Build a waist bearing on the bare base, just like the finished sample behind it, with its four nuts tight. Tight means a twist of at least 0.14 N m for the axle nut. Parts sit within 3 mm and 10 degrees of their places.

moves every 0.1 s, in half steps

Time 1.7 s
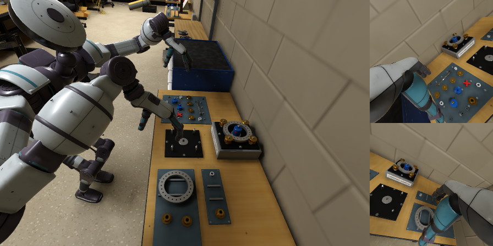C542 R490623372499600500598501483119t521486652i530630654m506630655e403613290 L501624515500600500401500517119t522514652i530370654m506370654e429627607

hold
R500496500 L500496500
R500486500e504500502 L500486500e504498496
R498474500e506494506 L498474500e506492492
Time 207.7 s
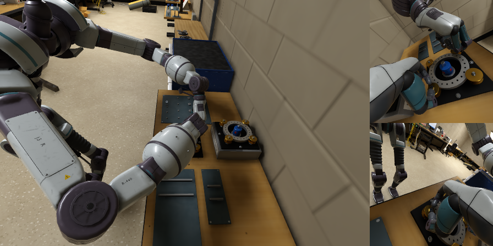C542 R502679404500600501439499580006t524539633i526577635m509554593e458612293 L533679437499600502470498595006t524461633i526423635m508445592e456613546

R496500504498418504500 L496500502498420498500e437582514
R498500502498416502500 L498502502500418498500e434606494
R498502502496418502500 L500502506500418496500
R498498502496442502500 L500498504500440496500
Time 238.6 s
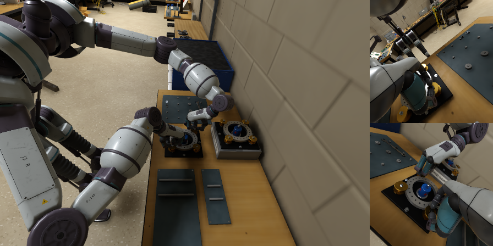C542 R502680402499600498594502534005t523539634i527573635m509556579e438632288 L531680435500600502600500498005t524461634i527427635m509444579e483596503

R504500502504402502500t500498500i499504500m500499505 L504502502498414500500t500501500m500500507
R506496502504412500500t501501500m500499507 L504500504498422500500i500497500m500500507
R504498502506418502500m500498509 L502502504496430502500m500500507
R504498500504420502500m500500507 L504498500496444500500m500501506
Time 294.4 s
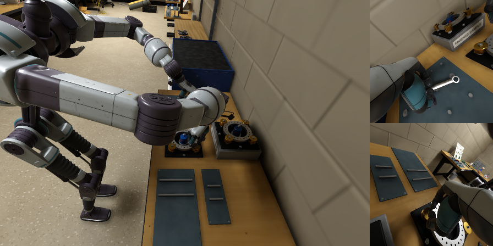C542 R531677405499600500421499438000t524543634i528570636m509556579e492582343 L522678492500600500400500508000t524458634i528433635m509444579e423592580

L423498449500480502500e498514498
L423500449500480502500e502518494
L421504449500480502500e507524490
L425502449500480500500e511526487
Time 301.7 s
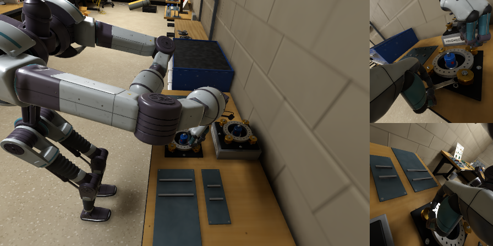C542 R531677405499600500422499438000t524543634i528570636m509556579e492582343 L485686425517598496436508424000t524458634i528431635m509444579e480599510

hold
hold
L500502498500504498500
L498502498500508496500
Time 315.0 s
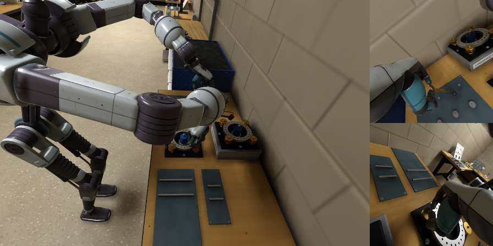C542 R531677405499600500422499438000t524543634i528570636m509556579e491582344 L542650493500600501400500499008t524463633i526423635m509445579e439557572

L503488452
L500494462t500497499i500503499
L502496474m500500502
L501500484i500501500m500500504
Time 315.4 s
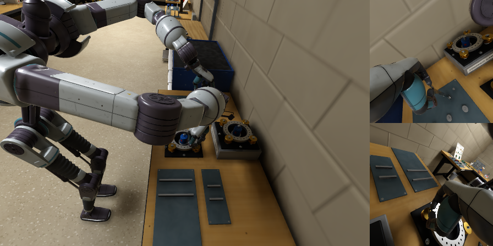C542 R531677405499600500421499438000t524543634i528570636m509556579e492582344 L543649486500600501400500499003t524460632i527427634m509445580e444555568

L501500490t500499500i500501500m500501504
hold
Lt500499500
Lt500499500i500501500m500500499
Lm500499499
Lt500499500
L500500496t500498500i500501500
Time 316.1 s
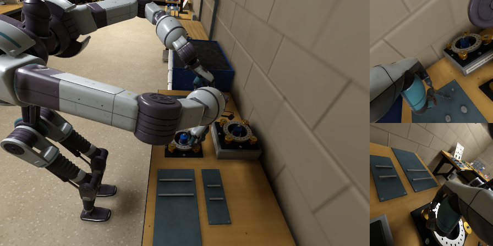C542 R531677405499600500422499438000t524543634i528570636m509556579e492582344 L542649485500600500400500499001t524459632i527428633m509445583e444555567

L502500492m500500499
L503502490i500502500
L503502490
L502502492t500499500
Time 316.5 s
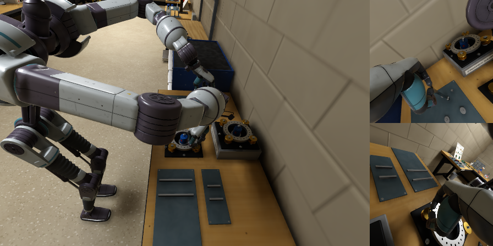C542 R531677405499600500422499438000t524543634i528570636m509556579e492582344 L543649483500600500400500499000t524457632i527430633m509445582e445555566

L502502494
Lt500499500i500501501
Lt500499500
Lt500498500i500502500
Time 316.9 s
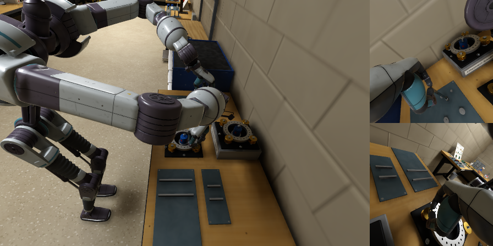C542 R531677405499600500422499438000t524543634i528570636m509556579e492582344 L543649482499600501400500499000t524456632i527431634m509445582e446555566

Lt500500501i500500501m500501511
Lt500497501i500503501
Lt500496501i500503501
hold
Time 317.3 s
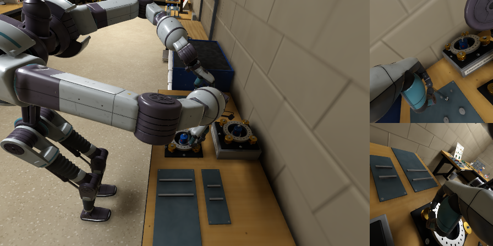C542 R531677405499600500422499438000t524543634i528570636m509556579e492582344 L543649482500600500400500499000t524454633i528433635m509446592e446555566

Lt500496500i500502500
Lt500499500i500501500
Lt500498499i500503499
Lm500500496
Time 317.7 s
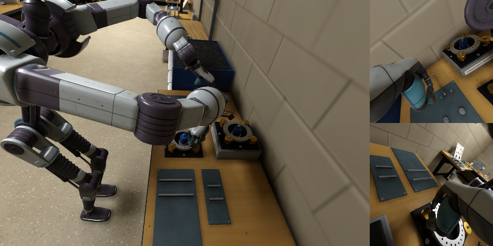C542 R531677405499600500422499438000t524543634i528570636m509556579e492582344 L543649482500600500400500499000t524452633i528434636m509446592e446555566

hold
Lm500500496
Lm500500497
hold
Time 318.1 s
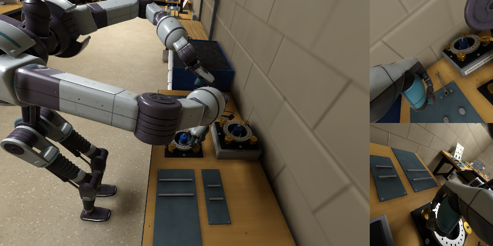C542 R531677405499600500421499438000t524543634i528570636m509556579e492582344 L543649482500600500400500499000t524452633i528435636m509446588e446555566

L504504500500506500500t500500499i500500499
L510512499500516500500t500505500i499493500m500500503
L520528497500534500500t500510501i499487500m500499504e506500494
L532542496500554500500t500510500i498487500m500499504
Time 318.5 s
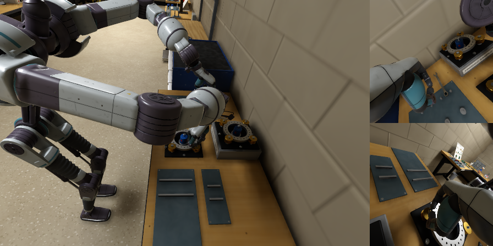C542 R531677405499600500422499438000t524543634i528570636m509556579e491582344 L545652482499600501401499511000t524456633i527429635m509446589e447556565

L536546496500558500500t500507500i499492500m500500503e521494481
L534540498498552500500m500500503e526488475
L530532496498544500500
L528526498498542498500
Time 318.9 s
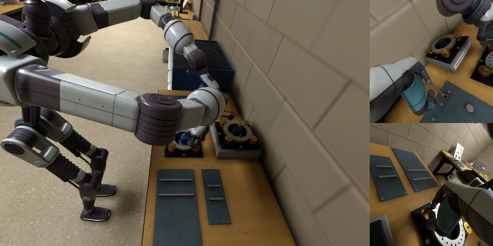C542 R532676405499600500421499438000t524543634i528570636m509556579e492582343 L552660481499600501412498547009t524462633i526421635m509445593e452554561

L526534498498542500500e517552491
L528534500498542500500e510584499
L528534498498544500500e508602496
L528534498498544498500e509604490
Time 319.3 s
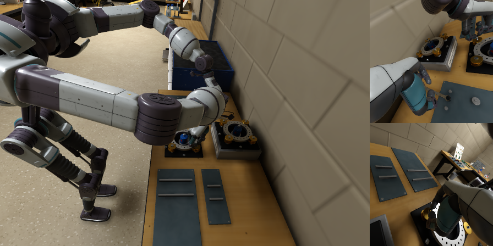C542 R531677405499600500422499438000t524543634i528570636m509556579e492582343 L557667481499600501430498571009t524462633i526421635m509445593e455569559

L530534498500548498500e515604477
L534542496500556500500e527614456
L540546494500562500500e538618430
L540554494500564500500e547602411
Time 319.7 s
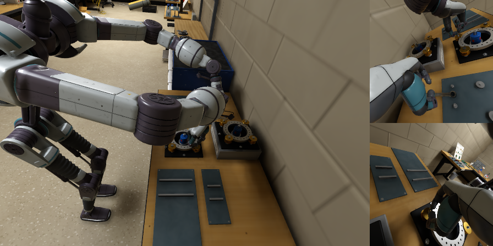C542 R531676405499600500421499438000t524543634i528570636m509556579e492582343 L564675480499600501461499592009t524462633i526421635m509445593e460591551

L538550494500560500500e556568397
L530544494500548500500e552538405
L518530495502530498500
L506520498
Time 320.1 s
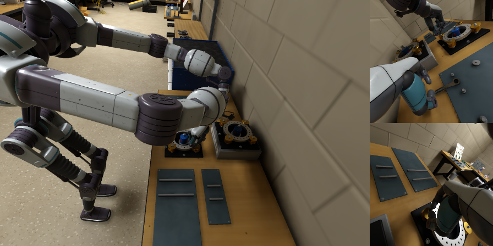C542 R532677405499600500422499438000t524543634i528570636m509556579e492582343 L570684479499600500494500600009t524462633i526421635m509445593e469602533

hold
L500502502502500500500
hold
hold
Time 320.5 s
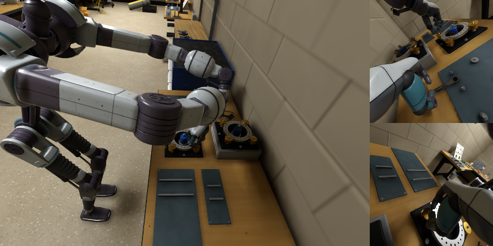C542 R531677406499600500422499438000t524543634i528570636m509556579e492582343 L570685479500600501496499600009t524462633i526421635m509445593e470602532

L500506500
L500514500
L500522500
L500524500
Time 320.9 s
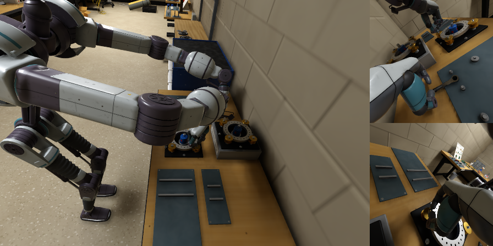C542 R531677405499600500421499438000t524543634i528570636m509556579e492582343 L570688479500600501496499600009t524462633i526421635m509445593e470604531

L500522500
L500516500
L502510500
L500506500
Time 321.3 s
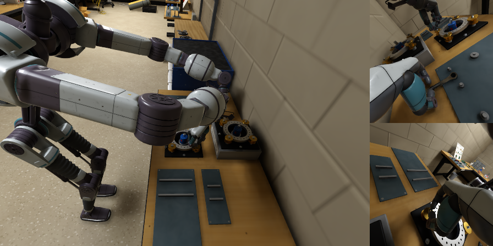C542 R531677405499600500422499438000t524543634i528570636m509556579e492582343 L570691479500600501496499600009t524462633i526421635m509445593e470606529

hold
hold
hold
Lt500495500i500503500
Lt500494500i501505500
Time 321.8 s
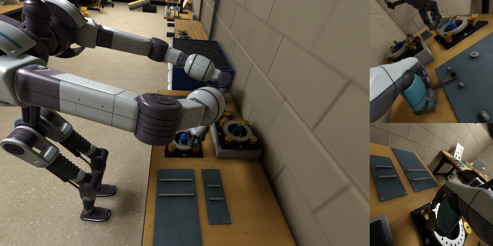C542 R531677405499600500421499438000t524543634i528570636m509556579e492582343 L570692479500600501496499600008t524462633i526421635m509445593e470606529

Lt500494500
Lt500501500i501505500
Lt500503500i500505500
Li500505500
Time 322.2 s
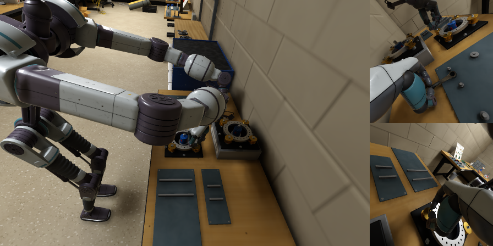C542 R531677405499600500421499438000t524543634i528570636m509556579e492582343 L570692479500600501496499600002t524459633i527428635m509445593e470606529

Li500505500
Li501505500
Lt500498500i500501500
Lt500495499i500502498m500500498
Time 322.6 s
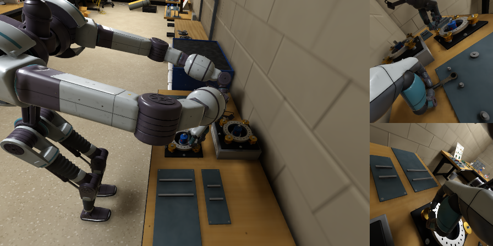C542 R531677405499600500422499438000t524543634i528570636m509556579e492582343 L570692479500600501496499600001t524461633i528432636m509445593e470606529

Li500502498m500501496
Lt501495498i501503498
Li501504498m500500496
Lm500500496
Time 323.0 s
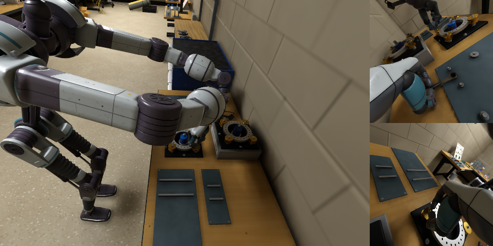C542 R531677405499600500422499438000t524543634i528570636m509556579e492582343 L570692479500600501496499600000t524459633i528431636m509446589e470606529

hold
L500496500
L500490500
L500484500
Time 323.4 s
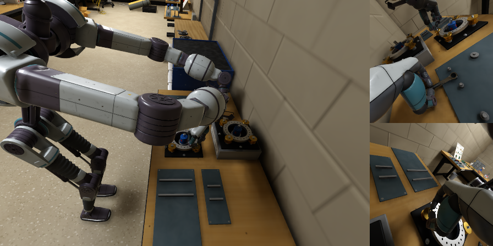C542 R531677405499600500422499438000t524543634i528570636m509556579e492582343 L570691479500600501496499600000t524459633i528431636m509446586e470606530

L500480500
L500478500t500495498m500499498
L500478500
L500480500t501494498i501505498m500500497
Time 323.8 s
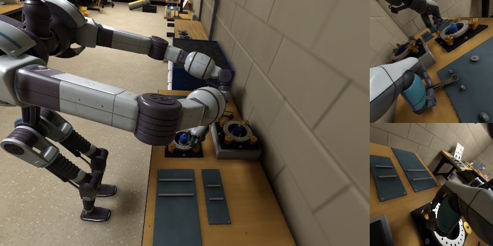C542 R531677405499600500421499438000t524543634i528570636m509556579e492582343 L570687479500600501496499600000t524459633i528432635m509445585e470604531

L500484502t501493497m500500497e504486504
Lt501492497i501506497m500500497
hold
Lm500499497
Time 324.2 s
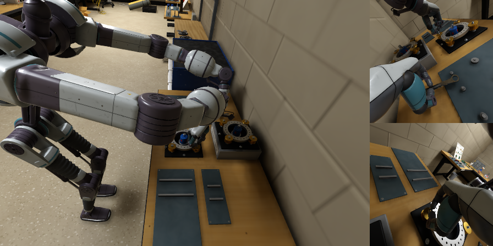C542 R531677405499600500422499438000t524543634i528570636m509556579e492582343 L570685479500600501496499600000t524458634i528432635m509445581e470602532

hold
L500496502500498500500
L498494504500494500500
L492492508500488500500
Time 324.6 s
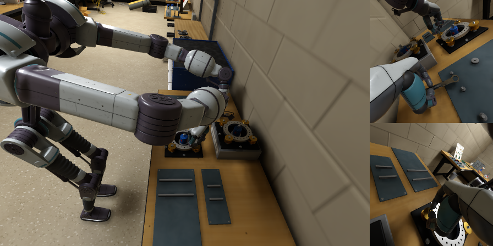C542 R532677405499600500421499438000t524543634i528570636m509556579e492582343 L570684480499600501494499600000t524458634i528432635m509444579e469602533

L487492513498480502500
L481492521498470502500
L476492527500458502500
L470492532500448502500e445478583
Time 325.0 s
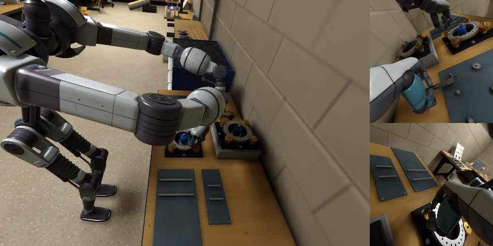C542 R532677405499600500421499438000t524543634i528570636m509556579e492582343 L566683483498600501473498596000t524458634i528432635m509444579e462600544

L466492540498440502500e437466588
L463494542498436502500
L461496542498436502500
L462498540498436504500
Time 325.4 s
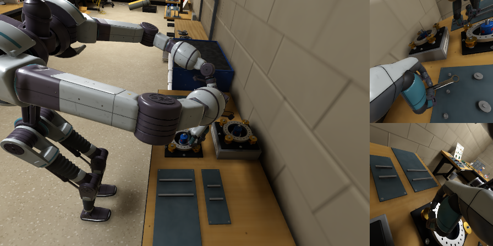C542 R531677405499600500421499438000t524543634i528570636m509556579e492582343 L559682491496600500435498576000t524458634i528432635m509444579e450593560

L466498540500438504500
L466500536500442502500e453486541
L466502534500442502500t502491496i501505499e444522539
L464506540500436504500e438550534
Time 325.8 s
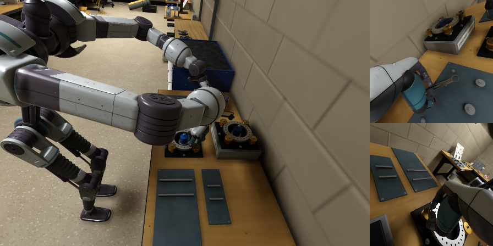C542 R532677405499600500421499438000t524543634i528570636m509556579e492582343 L552682499495600497409497542000t524458634i528432635m509444579e439590570

L465506542500436504500e444544527
L470506540500440502500e459524520
L474506531500450502500
L476512525502460502500
